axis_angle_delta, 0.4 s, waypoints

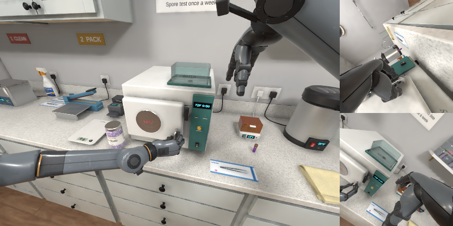R 522 -64 1323, 0 0 -100, 100 0 0, 96, tips 17 -13 122, 29 106 124, 6 107 125, -18 107 121. L 596 115 1033, 99 -1 -14, 1 100 -1, 9, tips 17 -33 123, 25 -59 124, 6 -58 124, -13 -53 121. Camera 138 22 1434, 84 21 -50, 24 -97 0

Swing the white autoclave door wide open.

right position: 0.0 0.0 0.0
left position: -3.2 0.7 0.0; rotation: 0.06 -0.19 -0.98 3.6; gripper: 0.0; thumb: 0.0 -0.7 0.0; index: 0.0 0.0 0.0; middle: 0.0 0.6 0.0; ring: 0.0 0.1 0.0
